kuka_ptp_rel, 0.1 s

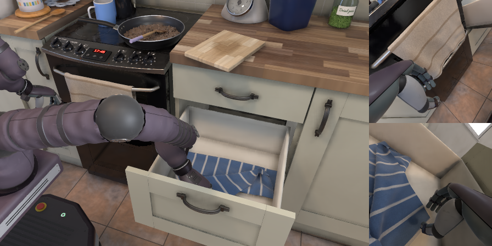R joints 87 47 43 101 66 -60 -53, 311 -647 513, -1 -1 -100, -23 -97 1, 37, tips 15 16 139, 20 68 141, 4 68 140, -13 68 136, -27 71 121. L joints -28 32 2 137 49 -27 -50, 416 24 645, 0 0 -100, -93 37 0, 25, tips 15 -22 140, 21 -61 141, 4 -62 141, -13 -62 136, -27 -65 120. Torso joints 329. Camera -300 -817 1391, 72 26 -64, 34 -94 0

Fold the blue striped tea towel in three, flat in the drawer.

R: PTP_REL {A1 0.14, A2 0.74, A3 -0.05, A4 -0.23, A5 -0.73, A6 -0.08, A7 0.28}
R: GRIP(37.0)
L: PTP_REL {A1 0.07, A2 0.07, A3 0.06, A4 0.01, A5 -0.10, A6 -0.08, A7 0.09}
L: GRIP(25.1)
